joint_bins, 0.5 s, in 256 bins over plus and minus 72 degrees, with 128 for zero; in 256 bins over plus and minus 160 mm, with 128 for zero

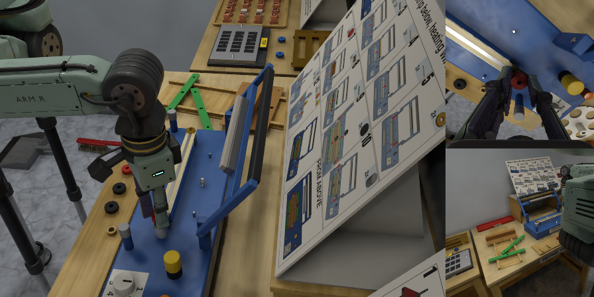R joints 94 107 -84 96 108 -94 -32, 598 -352 116, -1 0 -100, 58 -81 0, 22. Torso joints 599. Base. Camera 793 -822 660, -13 76 -64, 99 14 -4

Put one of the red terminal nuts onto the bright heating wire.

128 128 128 128 128 128 137 78 128 128 128 128
